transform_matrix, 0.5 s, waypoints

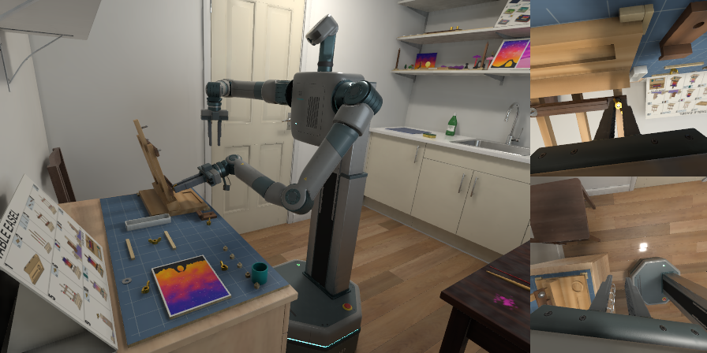R 392 -379 1016, 0 0 -100, -97 26 0, 30. L 663 -109 909, 96 0 -27, -1 100 -3, 14. Base. Camera 950 983 1324, -51 -80 -31, -85 52 5
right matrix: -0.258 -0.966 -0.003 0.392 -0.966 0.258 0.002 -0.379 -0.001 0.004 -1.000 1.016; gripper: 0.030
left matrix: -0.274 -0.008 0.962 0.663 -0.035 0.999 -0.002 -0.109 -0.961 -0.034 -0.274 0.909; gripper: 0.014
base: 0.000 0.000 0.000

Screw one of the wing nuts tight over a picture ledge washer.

right matrix: -0.258 -0.966 -0.003 0.392 -0.966 0.258 0.002 -0.379 -0.001 0.003 -1.000 1.016
left matrix: -0.075 0.263 0.962 0.664 0.961 0.276 -0.001 -0.108 -0.266 0.924 -0.274 0.909; gripper: 0.000
